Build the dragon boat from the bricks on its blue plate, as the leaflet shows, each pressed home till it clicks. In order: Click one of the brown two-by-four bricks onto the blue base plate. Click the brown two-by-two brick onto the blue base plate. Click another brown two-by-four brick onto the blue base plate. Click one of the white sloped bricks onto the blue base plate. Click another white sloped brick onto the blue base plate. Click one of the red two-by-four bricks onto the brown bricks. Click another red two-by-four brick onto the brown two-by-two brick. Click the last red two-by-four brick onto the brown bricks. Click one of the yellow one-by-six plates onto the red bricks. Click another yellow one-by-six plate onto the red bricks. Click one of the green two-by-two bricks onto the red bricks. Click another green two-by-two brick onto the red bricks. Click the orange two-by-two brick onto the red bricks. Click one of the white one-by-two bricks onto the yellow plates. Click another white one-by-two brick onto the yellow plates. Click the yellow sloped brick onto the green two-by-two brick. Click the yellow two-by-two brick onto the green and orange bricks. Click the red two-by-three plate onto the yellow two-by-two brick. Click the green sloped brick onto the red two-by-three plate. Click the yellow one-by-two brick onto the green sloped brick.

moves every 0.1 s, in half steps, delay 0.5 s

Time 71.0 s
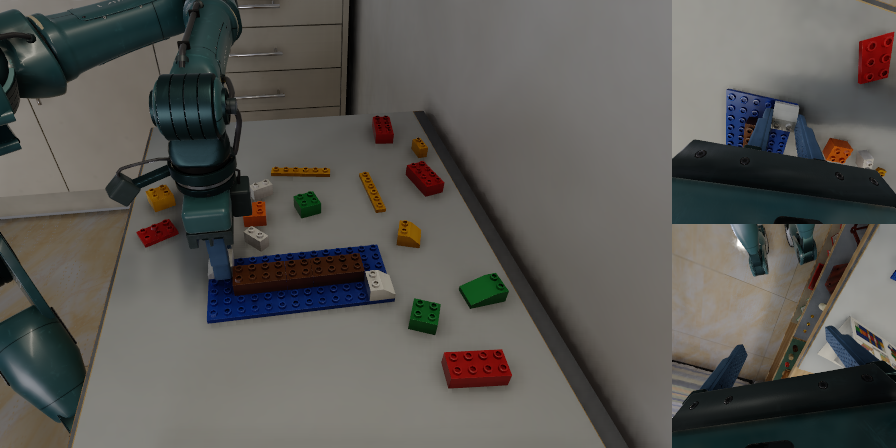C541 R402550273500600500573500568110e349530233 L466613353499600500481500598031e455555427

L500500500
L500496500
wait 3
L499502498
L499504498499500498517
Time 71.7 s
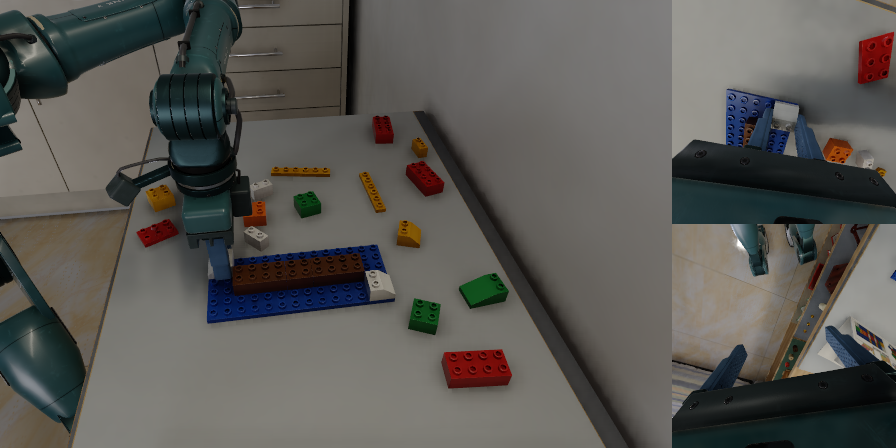C541 R402550273500600500573500568110e349530233 L466613353499600500481500598031e454555427

L500504500
hold
L500502500
L499498498
L499486498
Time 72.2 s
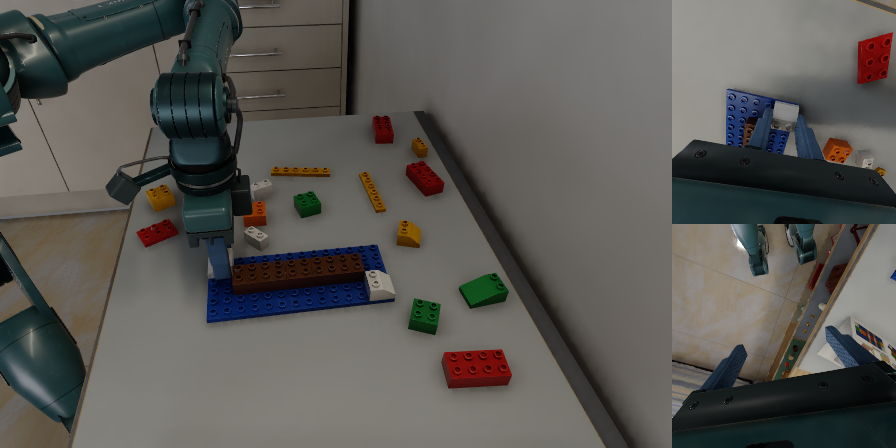C541 R402550273500600500573500568110e349530233 L466613353499600500481500598036e455555427

L500470500
L503456501
L502452499
L500470500
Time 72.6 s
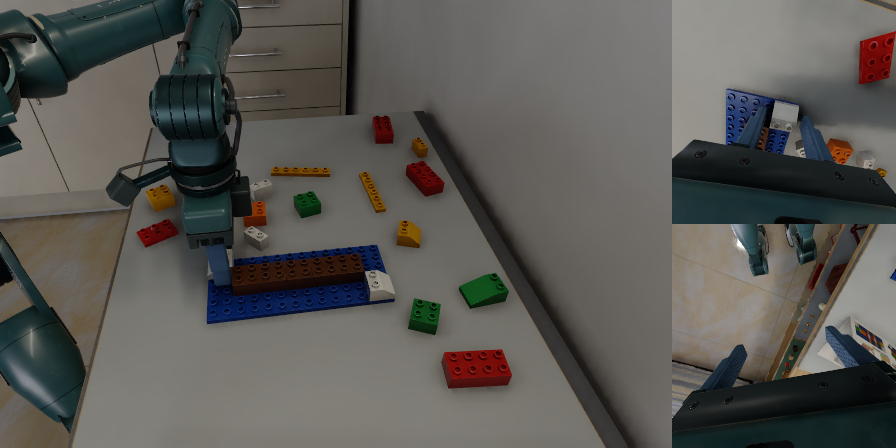C541 R402550273500600500573500568110e349530233 L466613353500600500481500598048e454555427

L500490500
hold
hold
L508496512500490500509
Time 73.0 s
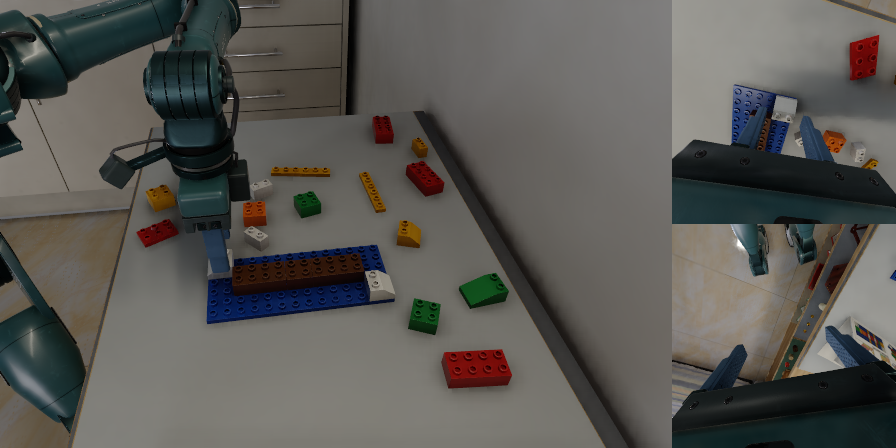C541 R402550273500600500573500568110e349530233 L466605353500600500481500598048e454555427

L517494526501482502500
L525490538500476500500
L529490545500474500500e462468527
L532492553500472500500
L536494558500472500500
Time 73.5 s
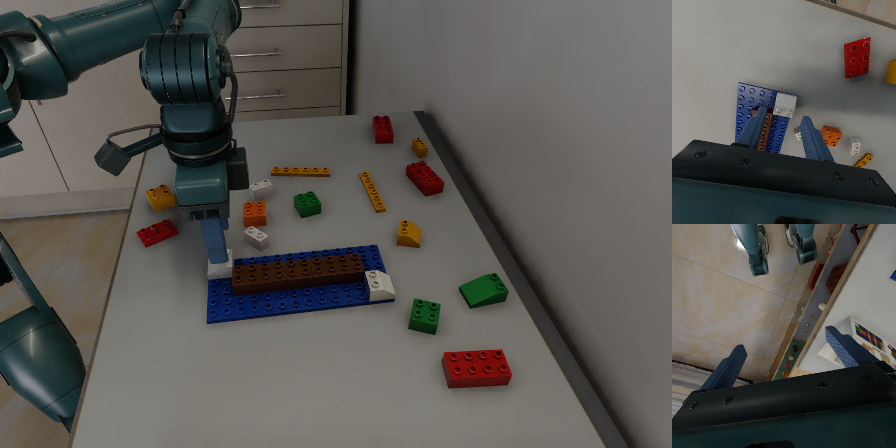C541 R402550273500600500573500568110e349530233 L466604353500600500481500598048e454554428

L541496567500470500500
L546498571500468500500
L549500574502466499500
L550502576502466499500
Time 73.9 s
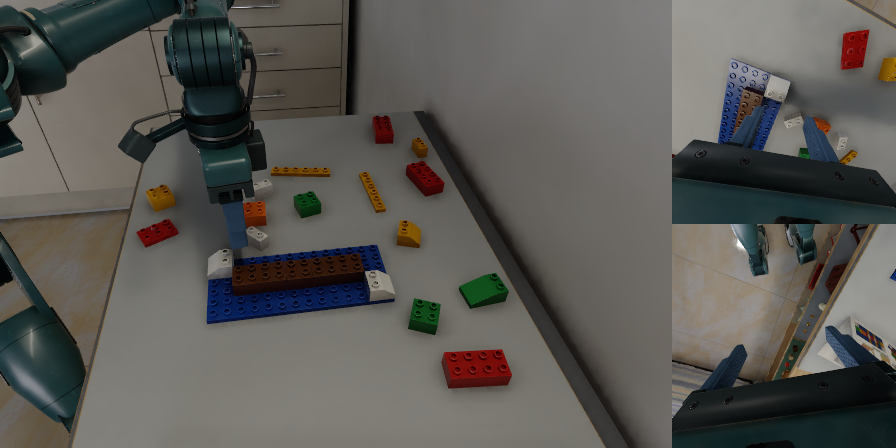C541 R402550273500600500573500568110e349529233 L472602362499600500464500593057e446547433

L551504580500464500500
L552506582500464500500
L555508585502464499500
L552508584502464499500
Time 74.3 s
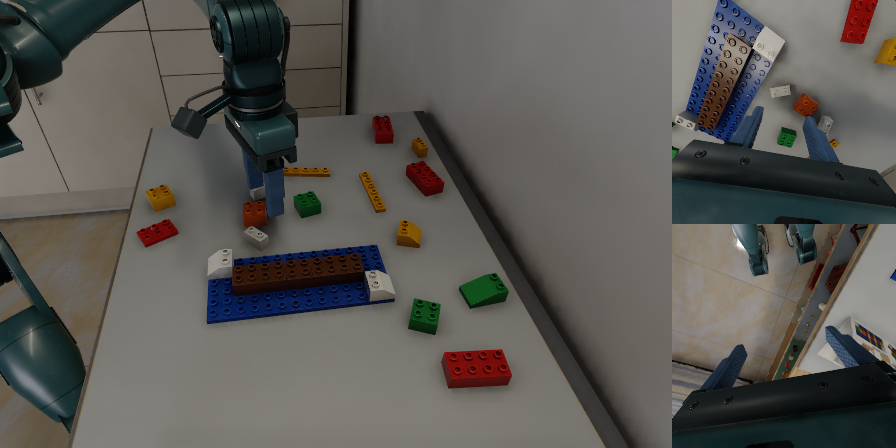C541 R402550273500600500573500568110e349529233 L481601376499600499444500583057e437541437

L552506582500464500500e501506502
L552504582499464498500
L552502582501466497500
L552502582502466499500
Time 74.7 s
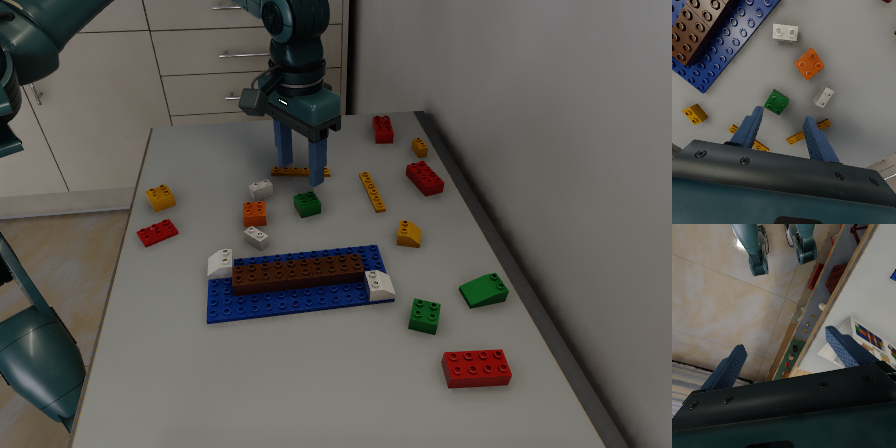C541 R402550273500600500573500568110e349529233 L492602392499600499424500565057e433538439

L549502574502466499500
L548502571502466499500
L544502565502468499500
L541504560500470500500
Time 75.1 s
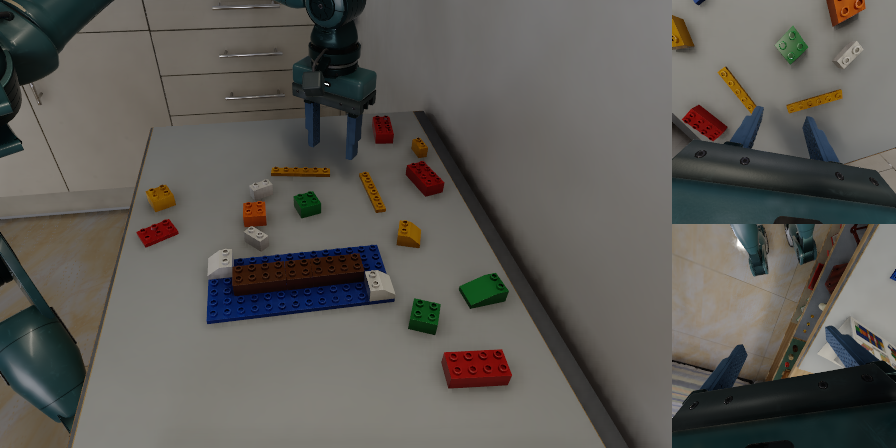C541 R402550273500600500573500568110e349529233 L503603410499600499410500543057e435539439

L535504556500472500500
L531504549502474499500
L526504542502476499500
L523502532501480497500
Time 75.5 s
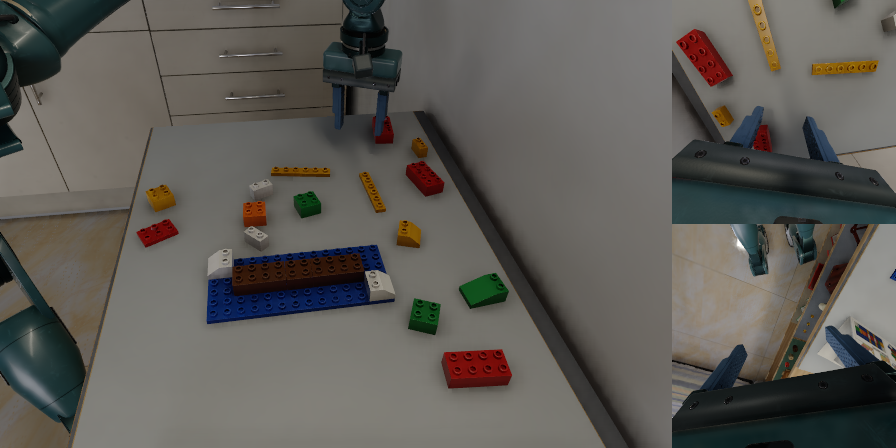C541 R402550273500600500573500568110e349529233 L513604425499600499402499520057e440542436

L513502519500488500500
L504500505500496500500
hold
hold
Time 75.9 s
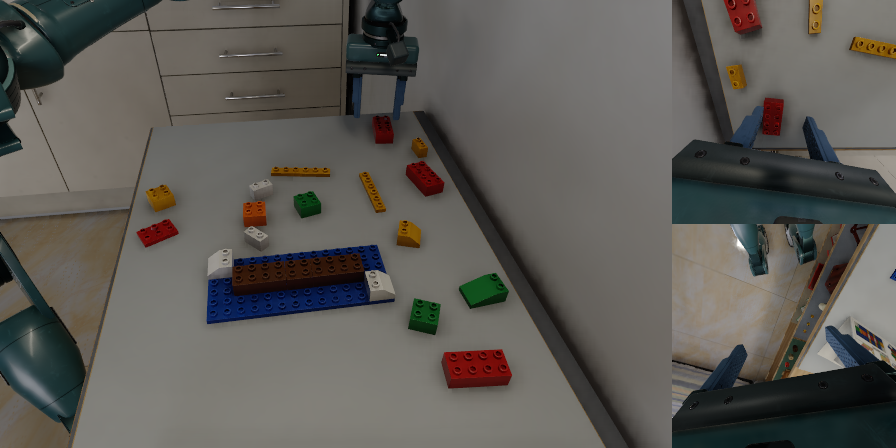C541 R402550273500600500573500568110e349529233 L520604437499600499400499500057e446547433

L501506504
L502516508
L503524510
L502528508500502500500
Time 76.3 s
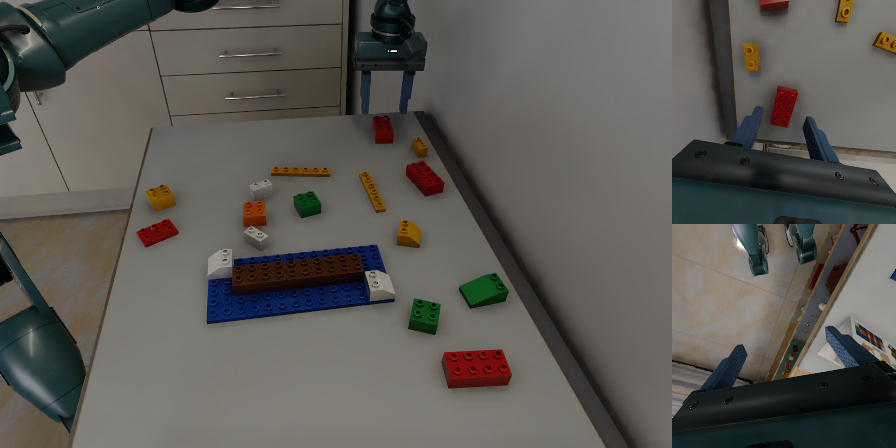C541 R402550273500600500573500568110e349529233 L522605440499600499400499492057e448548432

L501528504
L498528501
L498524501
L498518501
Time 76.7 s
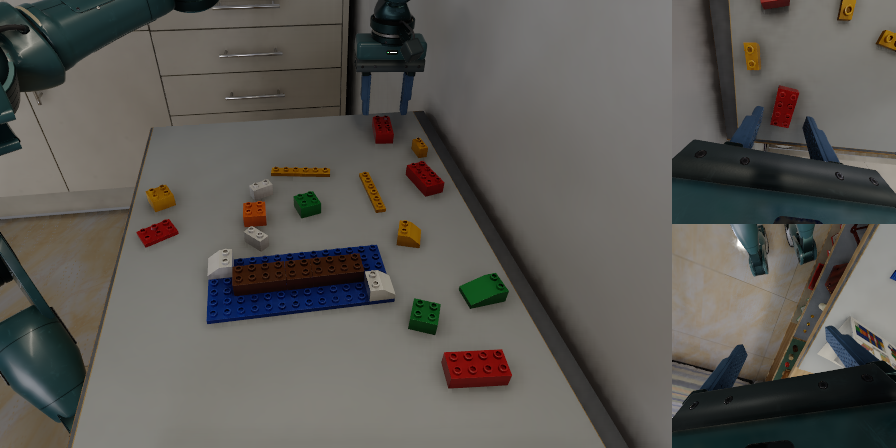C541 R402550273500600500573500568110e349529233 L523607441500600499400499493057e449549432

L500512500
hold
hold
L500498500500500500465
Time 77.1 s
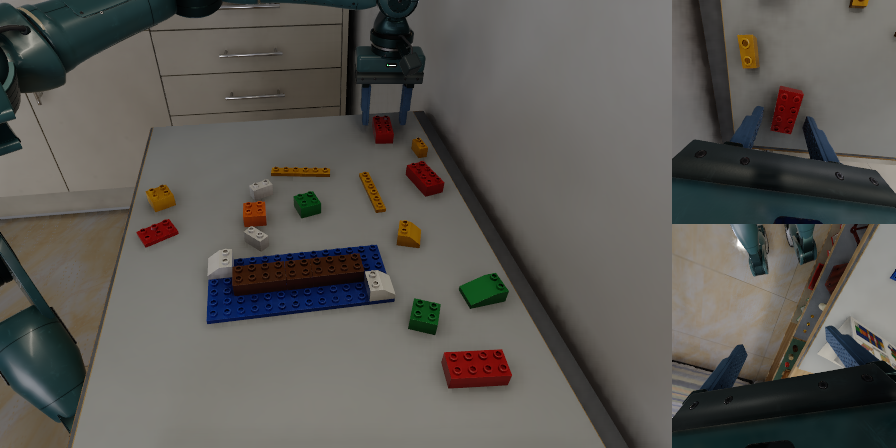C541 R402550273500600500573500568110e349529233 L523613442499600499400499493057e449550432

hold
hold
L501500502
hold
